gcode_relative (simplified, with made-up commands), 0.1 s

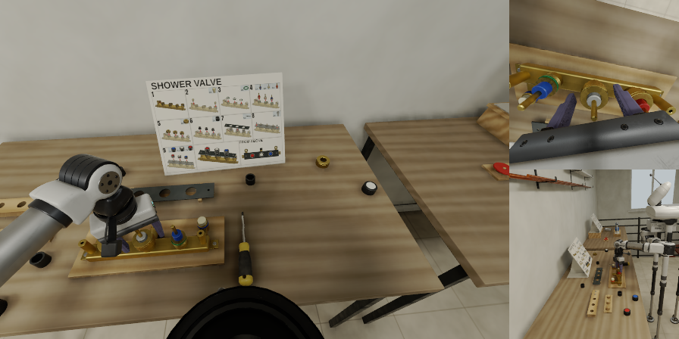R 510 231 74, 0 0 -100, -40 92 0, 69. Base. Head -6 47. Camera 249 -8 567, 68 -7 -73, -10 -100 0

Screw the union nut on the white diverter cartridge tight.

G91 G1 X0.0 Y0.0 Z0.0 A0.0 B0.0 C6.7 S68.5
